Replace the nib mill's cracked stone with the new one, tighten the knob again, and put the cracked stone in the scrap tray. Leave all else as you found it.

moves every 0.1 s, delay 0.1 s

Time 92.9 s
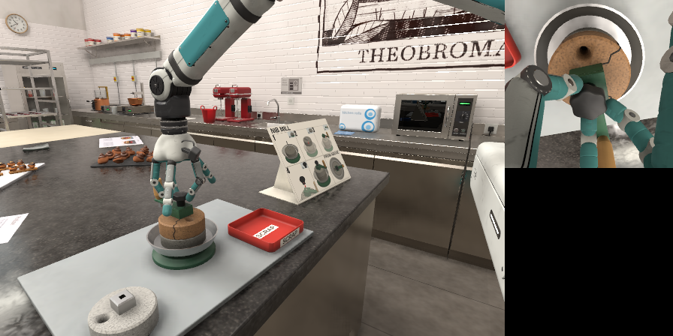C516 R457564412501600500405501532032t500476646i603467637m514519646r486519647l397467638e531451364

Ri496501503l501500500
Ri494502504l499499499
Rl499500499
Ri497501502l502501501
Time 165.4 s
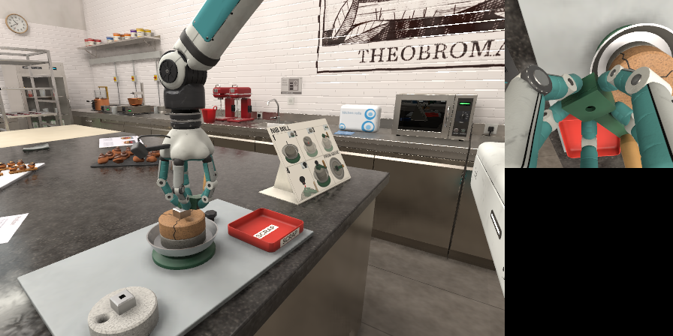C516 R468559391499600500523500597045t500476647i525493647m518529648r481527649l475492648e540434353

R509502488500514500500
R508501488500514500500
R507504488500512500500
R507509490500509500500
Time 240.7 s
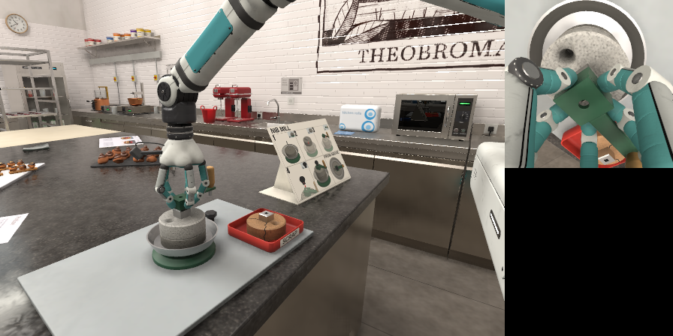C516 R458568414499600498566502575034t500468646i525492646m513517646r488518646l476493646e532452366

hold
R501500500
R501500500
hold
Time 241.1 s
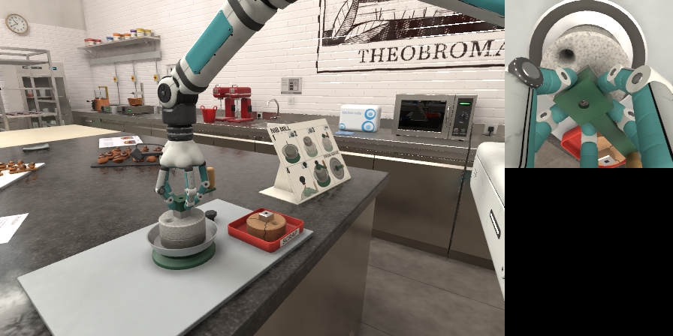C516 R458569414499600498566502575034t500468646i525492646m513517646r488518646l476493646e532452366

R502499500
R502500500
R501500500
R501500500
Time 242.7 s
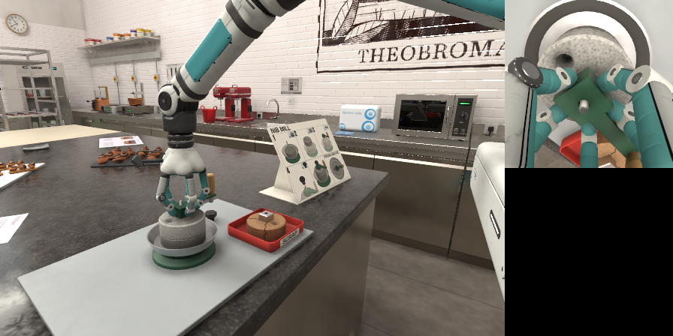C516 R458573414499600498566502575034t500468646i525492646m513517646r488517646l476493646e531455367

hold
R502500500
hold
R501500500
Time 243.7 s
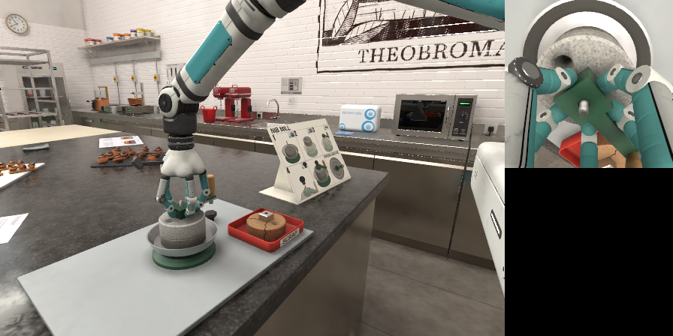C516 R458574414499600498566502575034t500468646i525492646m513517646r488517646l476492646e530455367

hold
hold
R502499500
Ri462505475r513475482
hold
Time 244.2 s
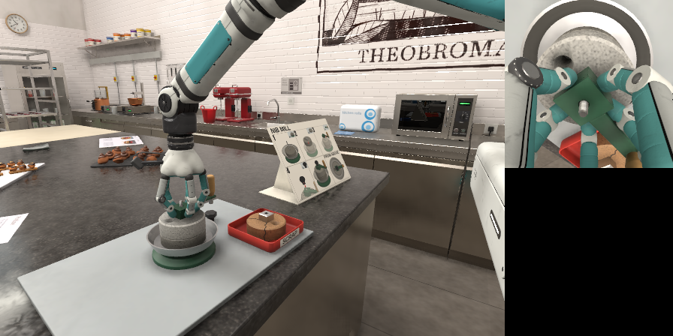C516 R458574414499600498566502575034t500468646i525492646m513517646r488518646l476492646e530455367

Rt500523489i471507483m490482489r511481487l531504481
Rt500508497i489501496m496493497r504493497l512502496
Rt500499500i500500501m500500501r500500501l500500501
Ri500499500m500500499r500500499l500499500
Ri500500499m500500499r500500499l500500499
Rt500500499i500500499m500500499r500500499l500500499
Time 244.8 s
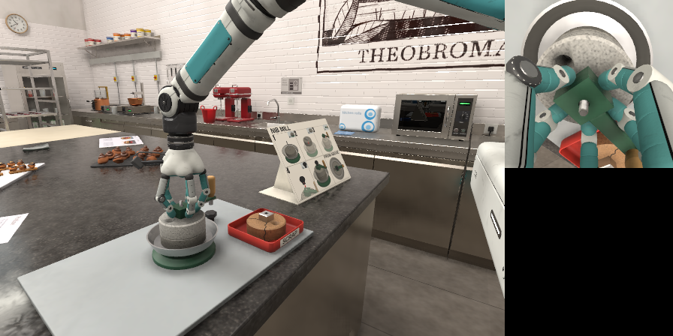C516 R458574414499600498566502575039t500465646i527492647m515519647r486519646l473492647e530455367

Rt500498499i502499499m501502499r499502499l498499499
Rt500493500i508497500m505508500r494507500l492497500
Rt500488501i514495500m510515500r489515500l485494500
Rt500492501i510496500m510515500l489496500
Rt500497500i505498500m505508500r494508500l494498500
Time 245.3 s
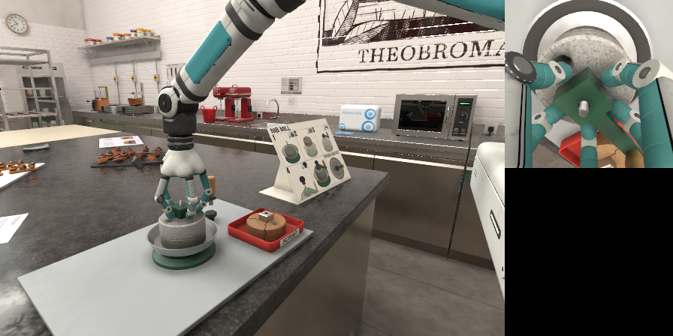C516 R458574414499600498566502575060t500456646i536488646m521528646r479528646l464488647e530455367

Rt500501500
Rt500502500
Rt500503500
Rt500503500
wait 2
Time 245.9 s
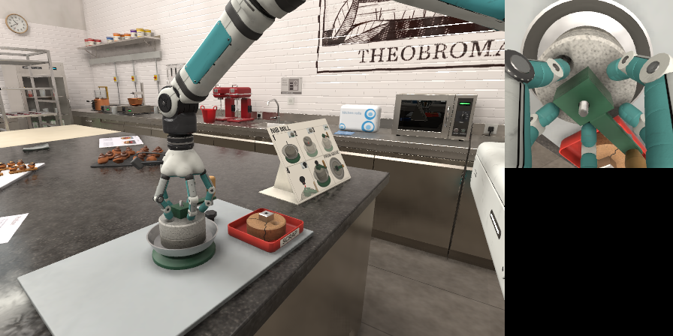C516 R458574414499600498566502575067t500459646i539487646m524534646r476534646l461487647e530455367

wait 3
R501497500
R501493500
R501490499
R501488499
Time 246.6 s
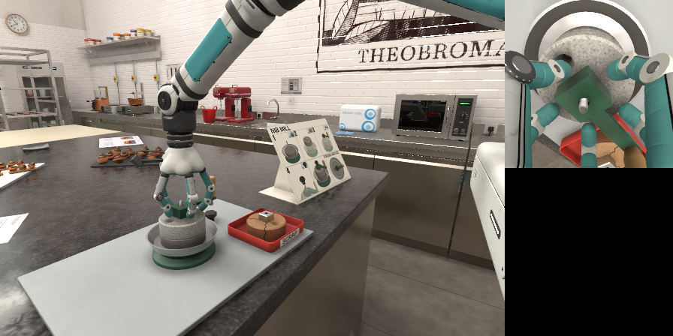C516 R458571413499600498566502575067t500459646i539487646m524534646r476534646l461487647e531454367

R500486499501500500500
R500484499
R501484500
R502485500500500499500
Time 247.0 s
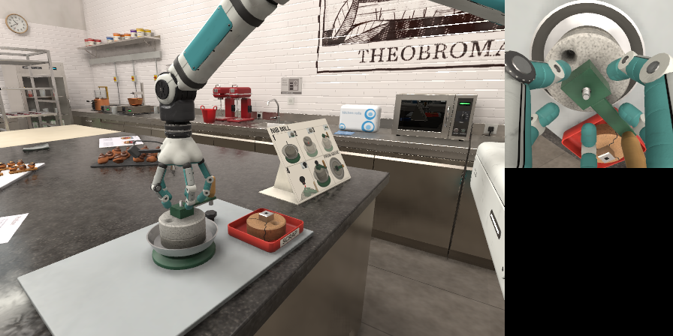C516 R458565413499600499566501575067t500459646i539487646m524534646r476534646l461487647e532450365

R502485501
R501484501
R501485500
R501487500501500500500
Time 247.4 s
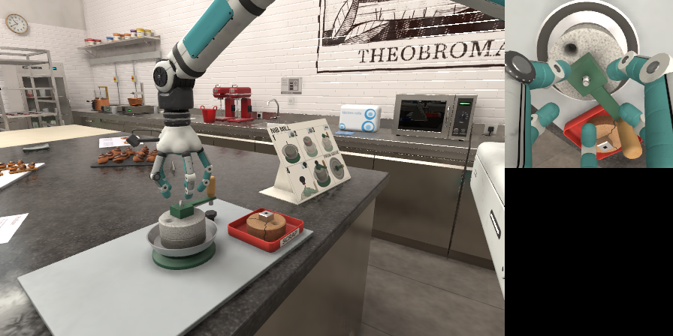C516 R458559413500600499566501575067t500459646i539487646m524534646r476534646l461487647e534448364

R501489500
R501492500
R502496500
hold
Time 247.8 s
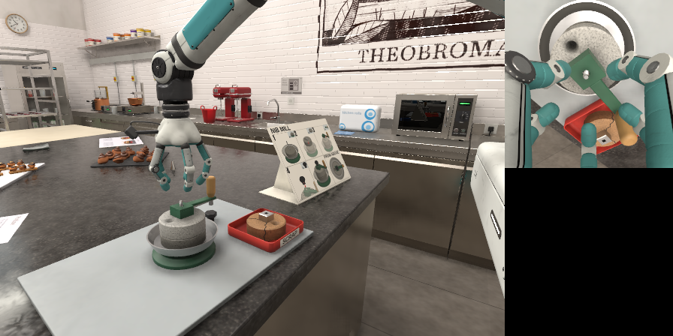C516 R458556413500600500566500575067t500459646i539487646m524534646r476534646l461487647e534446364

hold
hold
R501497502500493500500t500503500i498501500m499498500r501498500l504501500
R501494503500487500500t500504500i496501500m496495500r503495500l505501500
R502493504500485500500t500504500r505493500l505501500
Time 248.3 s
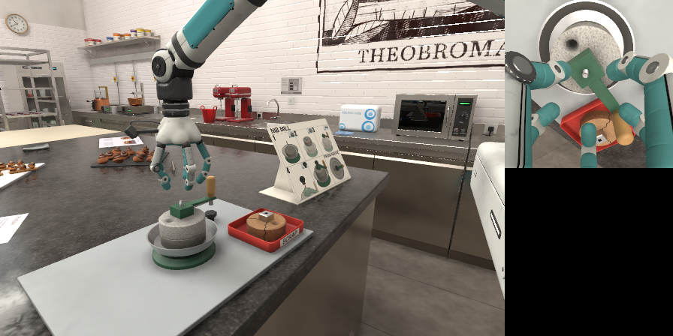C516 R458555414500600500558500581062t500461646i537488646m523532646r477532646l463488647e534446364

R503494505500485500500t500504501i496501501r502497501l505502500
R502494505500485500500t500504500i496501500m498497500r503497500l505502500
R502494505500485500500t500504500i496502500m498497500r502498500
R502494504499485500500t500504499i495502499m498496499r503496499l505501499
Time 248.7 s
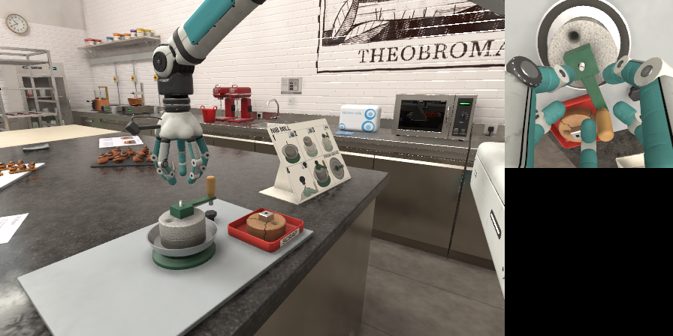C516 R458552416500600500537500593052t500466647i533489646m520528646r480527646l469490647e535446364

R502493504499485500500t500510496i486505495m492488495r509488495l514504494
R502493505500485500500t500501500i499500500m500500501r500499500l501500500
R502494505500485500500l496499501
R503496508500484500500m503505503l493498503
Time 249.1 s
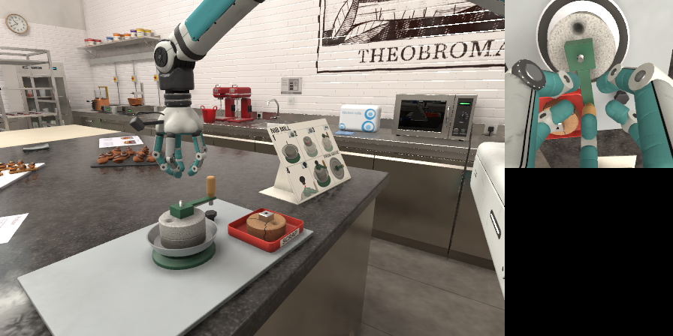C516 R458550418500600499515501599043t500470646i528491645m517524646r483523645l473491645e535446365

R504498512500483500500t500498501
R504499514500483500500
R504499513500483500500
R504498513500482500500
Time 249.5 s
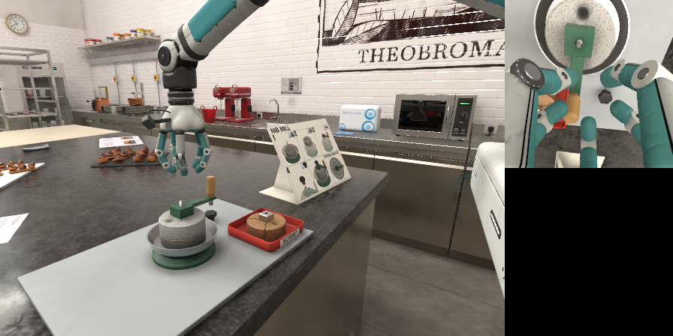C516 R459550424501600499488501599047t500468647i530490646m518526647r481525646l470490647e536448368

R505499514500482500500
R505499514500483500500
R505499514500483500500
R504498514500483501500
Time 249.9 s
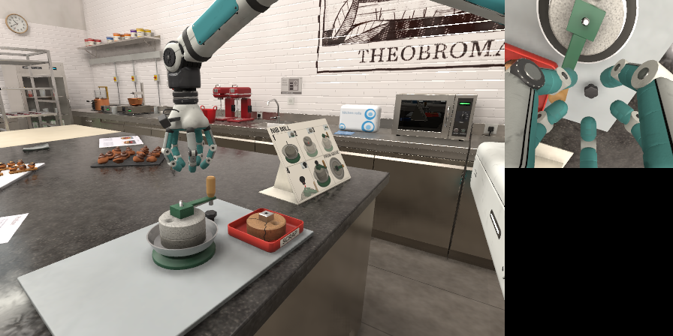C516 R461549430501600499462501592047t500468647i530490646m518526647r481525646l470490647e536451371

R504499513500483501500
R504499513500483500500
R504499513500482500500
R503498514500482500500
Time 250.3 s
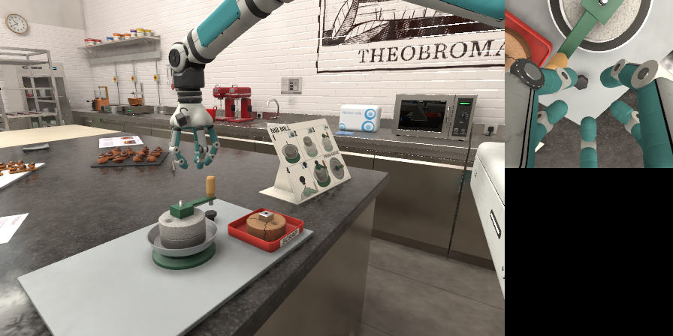C516 R462549436500600499438501578047t500468647i530490646m518526647r481525646l470490647e536454374

R504499513500483500500
R504499513500483500500
R504499513500483500500
R504499513500483501500
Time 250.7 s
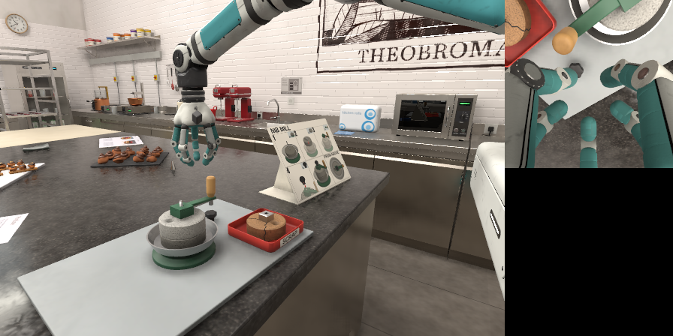C516 R463549442501600499419501559047t500468647i530490646m518526647r481525646l470490647e536458377

R504499513501483501500
R504502512501482500500
R504505511500482500500
R504506510500482500500
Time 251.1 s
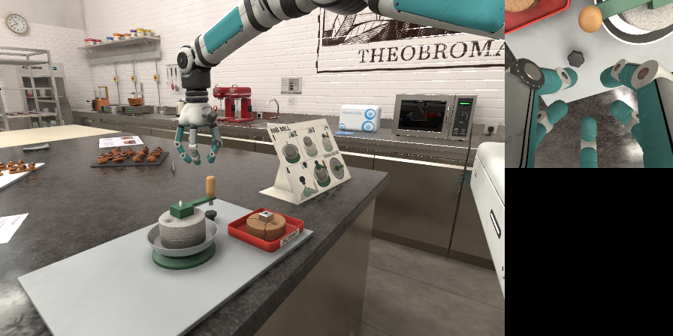C516 R464550448500600500406501535047t500468647i530490646m518526647r481525646l470490647e536462380

R504507510500482500500
R505506510500483500500
R505506509500483500500
R505506510500482501500
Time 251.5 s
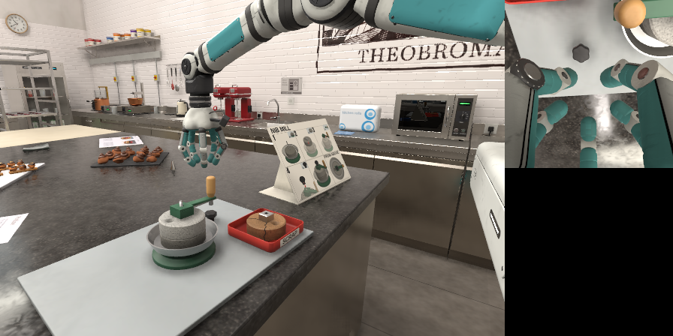C516 R466554452501600500400501508047t500468647i530490646m518526647r481525646l470490647e536467382

R505507510500482501500
R504506510500482500500
R504507508500482500500
R503510504500484500500
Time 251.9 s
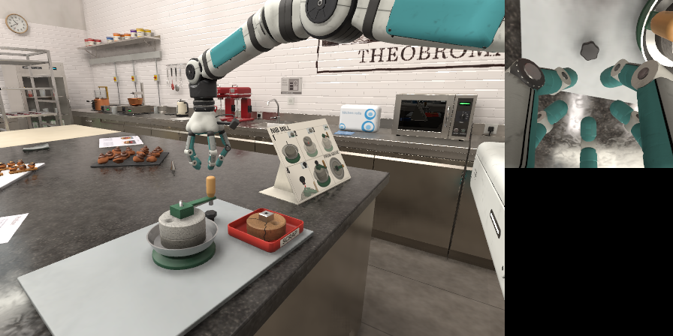C516 R467557457500600499402500480047t500468647i530490646m518526647r481525646l470490647e536472385

R503513500501486500500
R502515499501486500500
R502514498500486500500
R501514498500486501500
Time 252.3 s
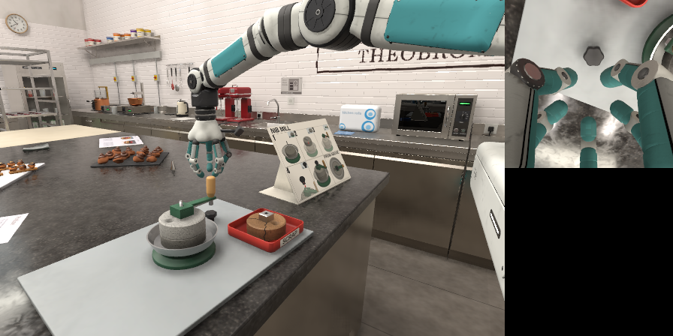C516 R468564457501600500409501459047t500468647i530490646m518526647r481525646l470490647e536475386

R502515498500486501500
R502514498500486500500
R502514498500487500500
R501514498500491500500
